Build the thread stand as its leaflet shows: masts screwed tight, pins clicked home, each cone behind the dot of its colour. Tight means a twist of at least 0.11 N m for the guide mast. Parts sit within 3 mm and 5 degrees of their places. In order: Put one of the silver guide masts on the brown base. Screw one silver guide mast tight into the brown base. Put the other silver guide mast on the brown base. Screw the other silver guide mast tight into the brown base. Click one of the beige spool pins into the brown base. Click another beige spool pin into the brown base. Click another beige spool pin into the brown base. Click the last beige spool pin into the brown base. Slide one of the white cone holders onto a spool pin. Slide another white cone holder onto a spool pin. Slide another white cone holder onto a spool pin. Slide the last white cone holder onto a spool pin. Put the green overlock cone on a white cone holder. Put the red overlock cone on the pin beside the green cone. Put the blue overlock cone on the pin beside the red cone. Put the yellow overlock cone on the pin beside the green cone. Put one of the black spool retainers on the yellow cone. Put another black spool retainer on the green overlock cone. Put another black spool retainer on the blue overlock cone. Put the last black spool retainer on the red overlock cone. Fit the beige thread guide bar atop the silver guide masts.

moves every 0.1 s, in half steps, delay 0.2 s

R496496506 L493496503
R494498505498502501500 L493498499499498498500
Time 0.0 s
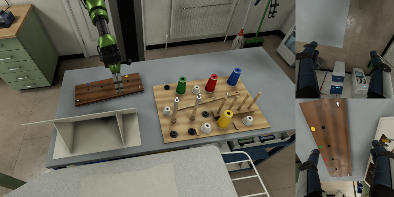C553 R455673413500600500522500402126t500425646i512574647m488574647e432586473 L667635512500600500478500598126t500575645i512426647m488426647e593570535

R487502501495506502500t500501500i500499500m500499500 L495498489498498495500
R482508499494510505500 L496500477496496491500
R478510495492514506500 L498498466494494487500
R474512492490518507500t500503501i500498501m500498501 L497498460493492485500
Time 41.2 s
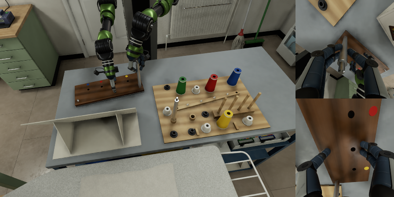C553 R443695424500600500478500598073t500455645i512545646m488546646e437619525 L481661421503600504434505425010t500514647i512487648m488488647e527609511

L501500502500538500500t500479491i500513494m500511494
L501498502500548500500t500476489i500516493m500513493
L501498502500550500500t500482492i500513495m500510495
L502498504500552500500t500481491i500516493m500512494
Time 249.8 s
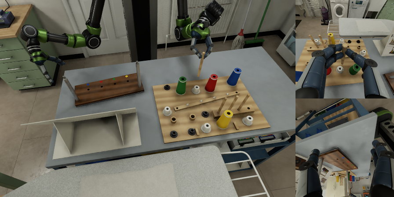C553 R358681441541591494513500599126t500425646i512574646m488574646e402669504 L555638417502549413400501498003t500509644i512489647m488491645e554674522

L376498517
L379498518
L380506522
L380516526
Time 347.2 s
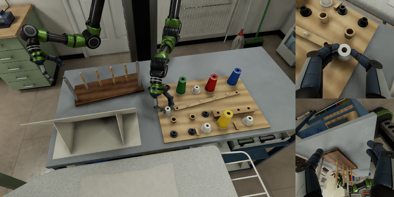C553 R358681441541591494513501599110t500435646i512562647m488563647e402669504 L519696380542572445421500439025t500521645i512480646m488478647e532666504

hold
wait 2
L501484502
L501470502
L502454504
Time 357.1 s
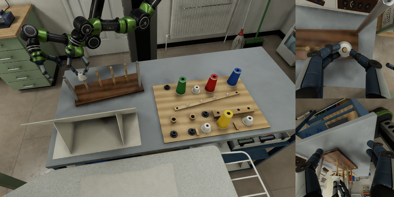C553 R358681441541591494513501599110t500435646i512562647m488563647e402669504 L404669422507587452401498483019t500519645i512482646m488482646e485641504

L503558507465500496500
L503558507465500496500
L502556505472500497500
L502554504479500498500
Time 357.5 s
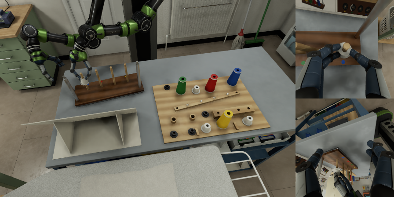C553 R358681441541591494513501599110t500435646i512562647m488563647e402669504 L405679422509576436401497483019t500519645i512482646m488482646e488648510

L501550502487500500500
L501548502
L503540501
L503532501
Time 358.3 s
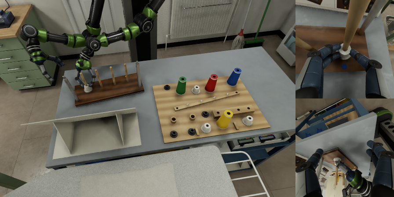C553 R358681441541591494513501599110t500435646i512562647m488563647e402669504 L404691422510570429401497484020t500519645i512482646m488482646e489651513

Lt500498500i500503499m500501500
Lt500499500i500499500m500501500
Lt500501500i500498500m500498500
Lt500503500i500497500m500497500
Lt500504500i500496500m500496500
Lt500506500i500494500m500494500
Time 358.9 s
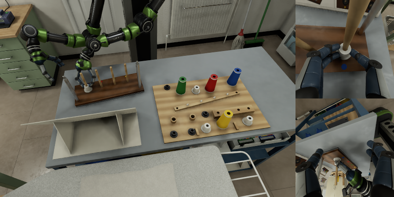C553 R358681441541591494513501599110t500435646i512562647m488563647e402669504 L404692422510570429401497484024t500521645i512480646m488480646e489651513

Lt500506500
Lm500496501
hold
Li500499501
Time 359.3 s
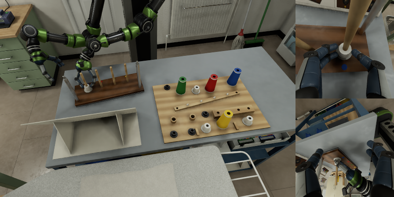C553 R358681441541591494513501599110t500435646i512562647m488563647e402669504 L405692422510570429401497483037t500528645i512474646m488474647e489651513

L501496502t500504500i500495500m500495500
L502494504i500495500
L502486504i500496500
L502476505
L502460508
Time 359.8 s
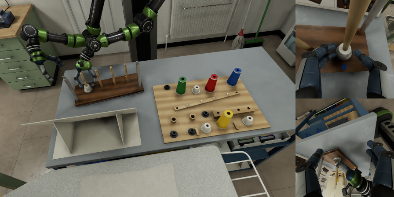C553 R358681441541591494513501599110t500435646i512562647m488563647e402669504 L405691422510570429401497483044t500531645i512470646m488470646e489651513

L501442511
L501444511
L501460506
hold
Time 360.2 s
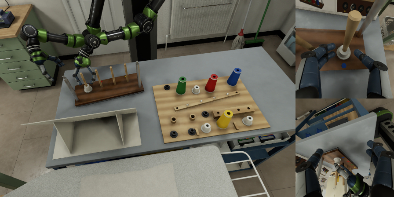C553 R358681441541591494513501599110t500435646i512562647m488563647e402669504 L404684423509570429401497484045t500532645i512469646m488469646e489651513

hold
hold
hold
L501484506504500500500
L500472509509498500500
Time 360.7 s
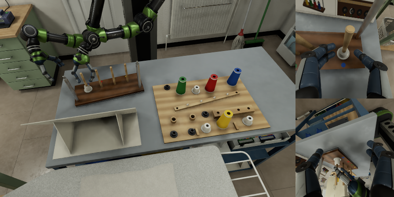C553 R358681441541591494513501599110t500435646i512562647m488563647e402669504 L404682423510570429401497483045t500532645i512469646m488469646e489651513

L499454512515496500500
L500446513518494501500
L500432513522494501500
L503426512522494501500
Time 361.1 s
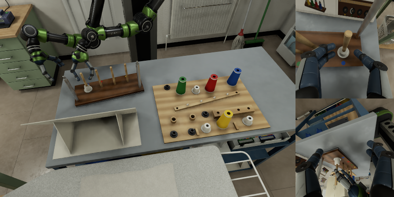C553 R358681441541591494513501599110t500435646i512562647m488563647e402669504 L404676425511574434402498482045t500532645i512469646m488469646e487649512

L510416513525494502500
L522412514525494502500
L543416518523494503500
L566432518519494502500
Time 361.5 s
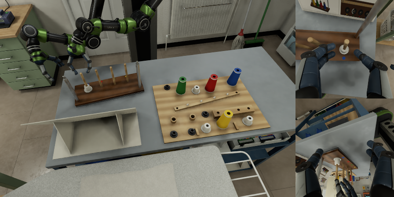C553 R358681441541591494513501599110t500435646i512562647m488563647e402669504 L406662427512584447402500478045t500532645i512469646m488469646e484643508

L590456523512494503500
L608478525510492502500
L620492531507490501500
L626498530507488501500
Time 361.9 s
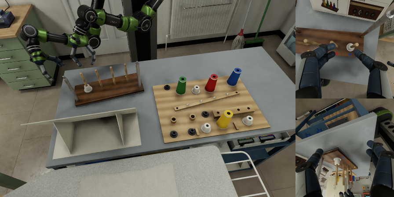C553 R358681441541591494513501599110t500435646i512562647m488563647e402669504 L420655431512588454403499474045t500532645i512469646m488469646e489647507

L626498530505488502500
L628498530505488502500
L625498529506488499500
L624498527506488499500
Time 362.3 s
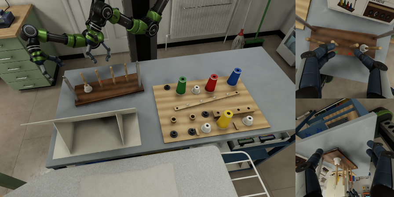C553 R358681441541591494513501599110t500435646i512562647m488563647e402669504 L438655435513589457405499469045t500532645i512469646m488469646e499657510

L624498527506488499500
L624496527506488499500
L625498529507488501500
L626498530505488502500
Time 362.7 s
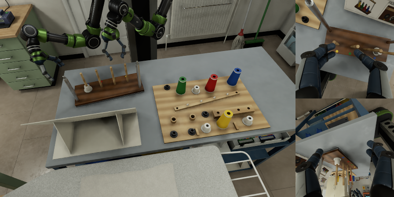C553 R358681441541591494513501599110t500435646i512562647m488563647e402669504 L458654439515591461407499463045t500532645i512469646m488469646e509664513

L626500530505488502500
L624500527504488500500
L624504520506484499500
L621506511507482501500
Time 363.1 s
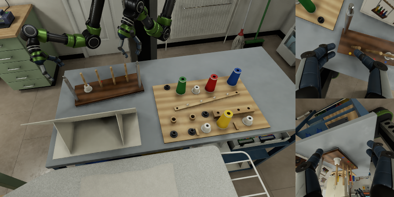C553 R358681441541591494513501599110t500435646i512562647m488563647e402669504 L479654444516592464409499458045t500532645i512469646m488469646e519669516

L620506493507476501500
L617502477506472504500
L616502465506468504500
L615502458506466504500
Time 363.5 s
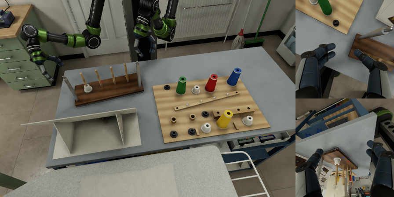C553 R358681441541591494513501599110t500435646i512562647m488563647e402669504 L501655443519594471416499445045t500532645i512469646m488469646e527671517

L617504453506466504500
L616506451506466504500
L616508451504466505500
L614506452504466505500
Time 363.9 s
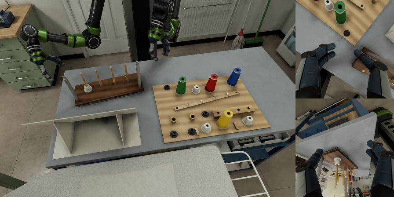C553 R358681441541591494513501599110t500435646i512562647m488563647e402669504 L520656436521595478429500430045t500532645i512469646m488469646e534671512

L614506452504466505500
L614508450504464505500
L613512448504464505500
L611516445504464505500
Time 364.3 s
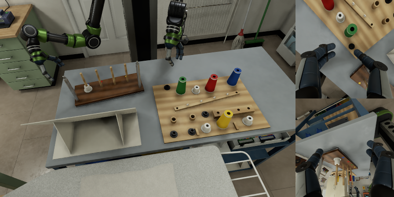C553 R358681441541591494513501599110t500435646i512562647m488563647e402669504 L539658427521597486444500417045t500532645i512469646m488469646e540669507

L608522444502464504500
L601532447502466504500
L580554459501474502500
L558576473501484502500
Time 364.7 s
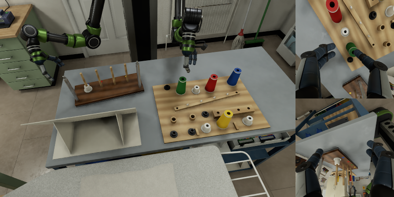C553 R358681441541591494513501599110t500435646i512562647m488563647e402669504 L554661419521597491460501408045t500532645i512469646m488469646e547666502

L535592486498492501500
L522598494
L513596499
L509590500
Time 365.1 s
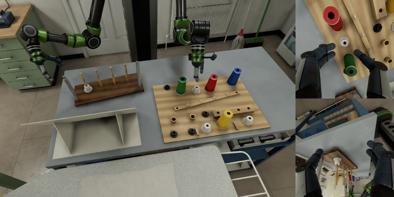C553 R358681441541591494513501599110t500435646i512562647m488563647e402669504 L562675415521598494467501406045t500532645i512469646m488469646e549669507

L507580501
L506570504
L505558502
L505546502
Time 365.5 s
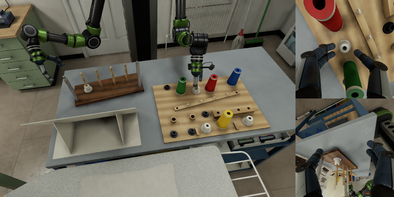C553 R358681441541591494513501599110t500435646i512562647m488563647e402669504 L563689415521598493467500406045t500532645i512469646m488469646e549671513

L504530500
hold
hold
hold
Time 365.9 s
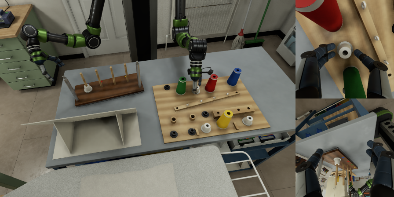C553 R358681441541591494513501599110t500435646i512562647m488563647e402669504 L564695415521598493467500406045t500532645i512469646m488469646e549672515

hold
Li500501500
L501498502t500496500i500503500m500503500
Lt500497500
Lt500498500i500502500m500502500
L501498502t500495499i500504499m500504499
Lt500499500i500501500m500501500
Lt500496500i500503500m500503500
L501498502t500500501i500500501m500500501
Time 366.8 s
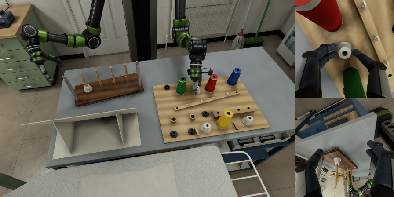C553 R358681441541591494513501599110t500435646i512562647m488563647e402669504 L564695415521598493467500406035t500526645i512474646m488473646e549672515

Lt500496500i500503500m500503500
Lt500496500i500505500m500505500
Lt500496500
Lt500496500i500505500m500505500
Lt500496500i500505500m500505500
Lt500501500m500499500
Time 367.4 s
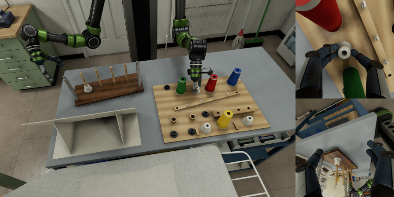C553 R358681441541591494513501599110t500435646i512562647m488563647e402669504 L564695415521598493467500406026t500522645i512479646m488478647e549672515

Li500505500m500499500
Lt500499500i500501500m500502500
Lt500494499i500502499m500505499
Lt500493498
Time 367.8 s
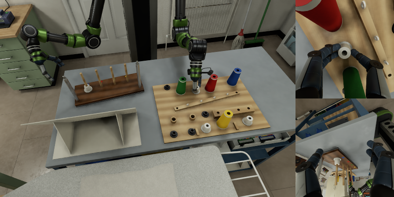C553 R358681441541591494513501599110t500435646i512562647m488563647e402669504 L564695415521598493467500406025t500522646i512482647m488478647e549672515

Lt500495499
hold
L501498502i500503499
L501486502t500495498
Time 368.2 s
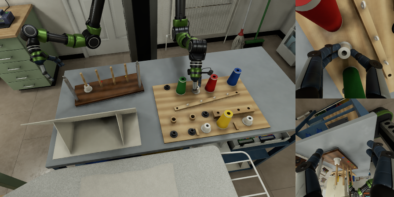C553 R358681441541591494513501599110t500435646i512562647m488563647e402669504 L564695415521598493467500406024t500521645i512482646m488478647e549672515

L501472502
L501456502m500505498
L501446502
L503434501
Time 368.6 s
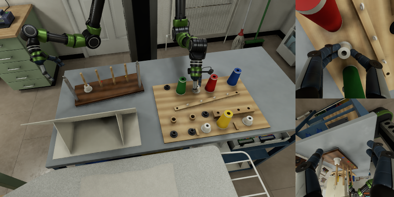C553 R358681441541591494513501599110t500435646i512562647m488563647e402669504 L563690415521598493467500406023t500520645i512482646m488478647e549672514

L502426499m500505499
L503416501t500495499
L499410503
L491404509501502497500i500504499m500506499
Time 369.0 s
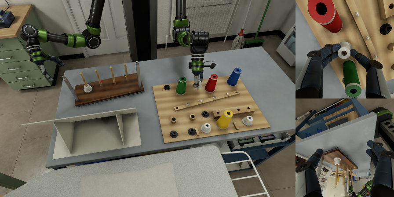C553 R358681441541591494513501599110t500435646i512562647m488563647e402669504 L564680414521598493467500406023t500520645i512482646m488478647e550670509

L478406514498508496500
L458418528497516493500m500506498
L438432542496524491500t500494498
L419448550495530489500
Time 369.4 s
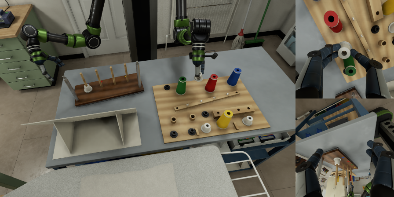C553 R358681441541591494513501599110t500435646i512562647m488563647e402669504 L559664417523597490462500408023t500521645i512482646m488479647e549667503

L408458553494534487500
L402466556494536487500
L400472555495536489500
L399478553497534493500
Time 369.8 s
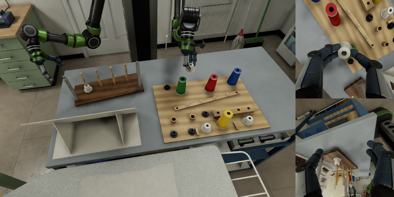C553 R358681441541591494513501599110t500435646i512562647m488563647e402669504 L546657424527595483447500415023t500520645i512482646m488479647e543668506

L398484551498534496500
L397486549500532500500
L396488547501532502500
L395490546501532502500
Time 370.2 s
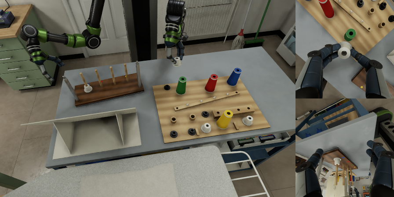C553 R358681441541591494513501599110t500435646i512562647m488563647e402669504 L529654432527593476431501427023t500520645i512482646m488479647e537670510

L395492546501532502500
L395494546500532500500
L395496544501532502500
L396496541501532502500
